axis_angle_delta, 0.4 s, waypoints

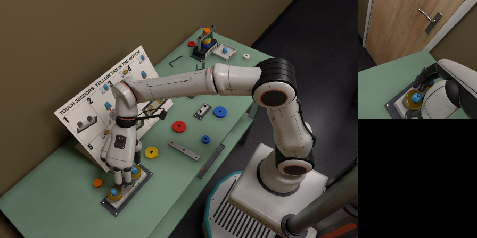R 499 346 923, 0 0 -100, -34 94 0, 60, tips 21 25 177, 34 107 178, 9 106 178, -14 58 93, -31 56 81. Camera 134 556 1749, 35 -47 -81, -82 -57 -2

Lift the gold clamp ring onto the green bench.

position: 0.0 -0.1 0.2; rotation: -0.01 0.01 -1.00 5.0; gripper: 6.0; thumb: 0.0 0.0 0.0; index: 0.0 0.1 0.0; middle: 0.0 0.0 0.0; ring: 0.0 0.0 0.1; little: 0.1 -0.1 0.3
